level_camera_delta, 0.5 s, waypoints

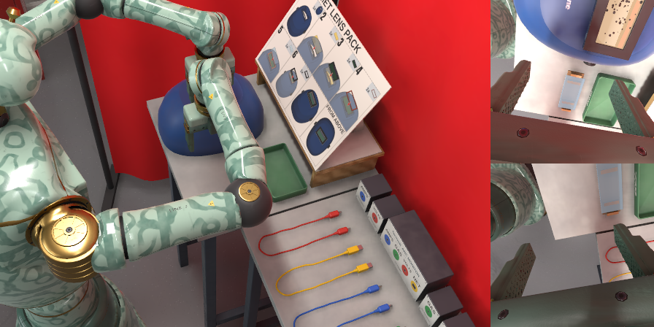R -36 1132 872, 0 100 0, 93 0 37, 86. L -42 1148 1035, 0 100 0, 93 -1 37, 86. Base. Camera 2249, 3 81 58, 100 -4 0

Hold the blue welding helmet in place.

R501500500 L500500500500499501500 B546558496
